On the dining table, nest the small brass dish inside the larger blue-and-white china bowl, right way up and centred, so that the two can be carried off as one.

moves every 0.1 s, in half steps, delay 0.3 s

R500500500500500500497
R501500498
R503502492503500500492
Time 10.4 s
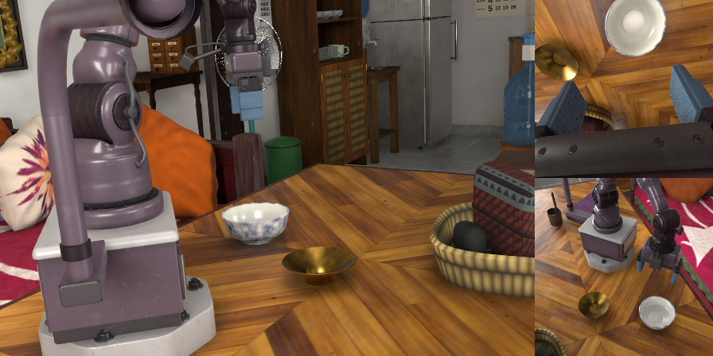C514 R488543542500600500481500598094e460457484

R509506481506500502500
R514510473508498503489
R519512464510498503500
R521514454513498502487
R525518442515498503500
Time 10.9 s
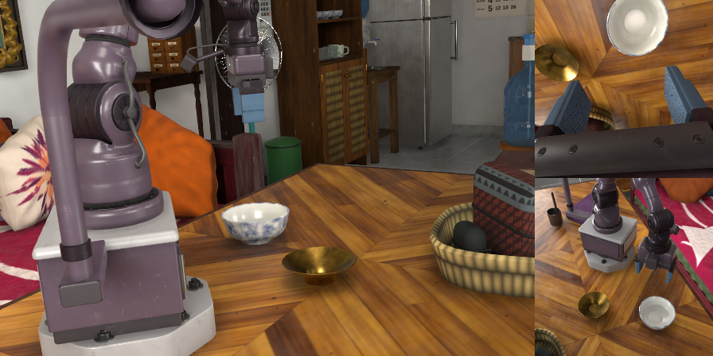C514 R490545538498600504480496598072e460456481

R530522435516498505487
R534524430519498504500
R537528423521498505489
R539532420522498507500
R539534420524496505492
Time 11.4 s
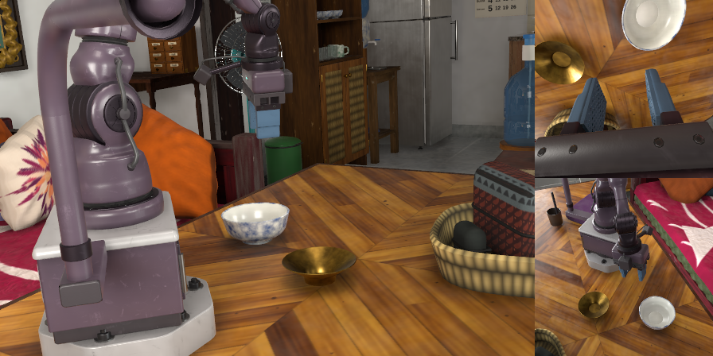C514 R497549524495598517479482596046e460454474

R539538420524496505500
R536542420525496506497
R534544423525494506500
R533546425524494505500
R531546431524496505500
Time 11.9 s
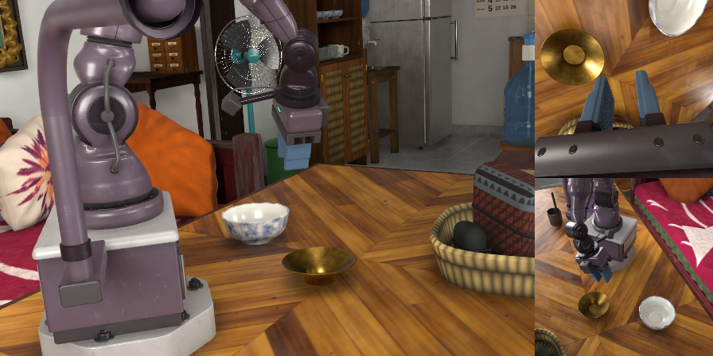C514 R508559502489592538479460589024e467455467

R529546437524496505500
R527546443524496505500
R524546450522498507500
R519544460521498505500
R515542466519498504500
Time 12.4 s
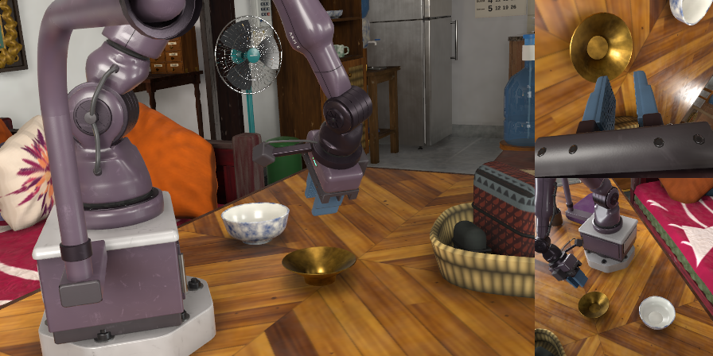C514 R516571483481579558479439576024e488465457

R510538475516498505500
R507536483515498503500
R506534492513498502500
R504530498510498503500
R500526503508500503500
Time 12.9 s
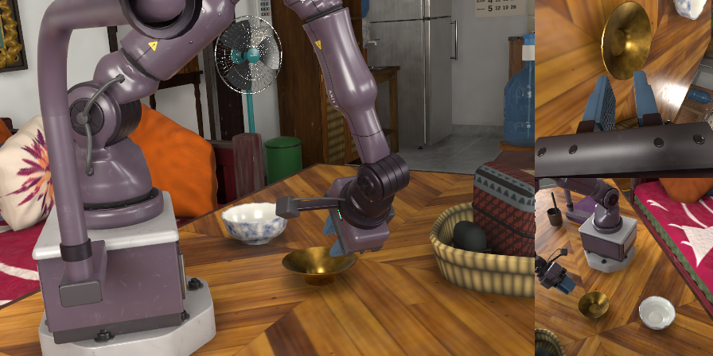C514 R521583474476565572481424563024e503480445

R499522504504500501500
R498520506503500500500e512518504
R499518509
R497514508
R498508506
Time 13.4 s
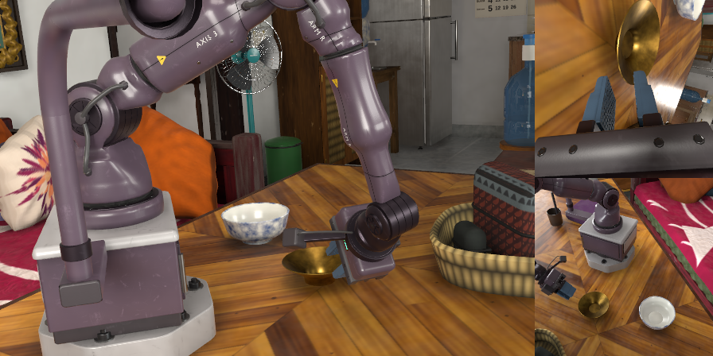C514 R521590474474559577482419556024e509490441

hold
hold
hold
R498502503
R497506508502500501500
R496508512503500502500
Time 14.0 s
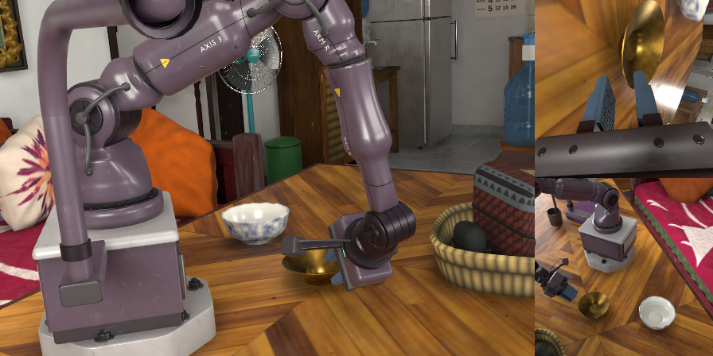C514 R521593475474559577482419556024e510493442

R495510516504500501500
R493512520504500501500
R492514521504500501500
R492514521504500501500
R494512518
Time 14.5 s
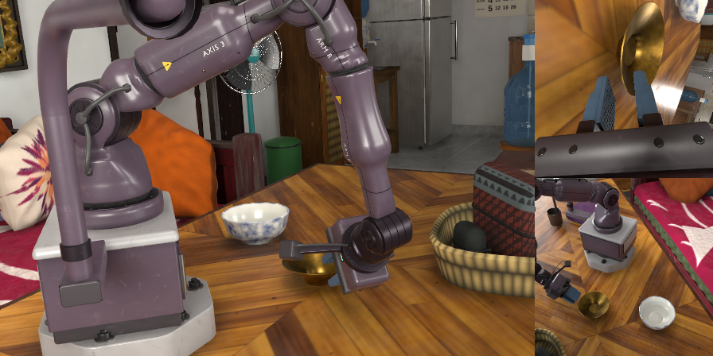C514 R520595479474557578482418554024e511495442

R495508514
R496506509
hold
hold
R500500500500500500476
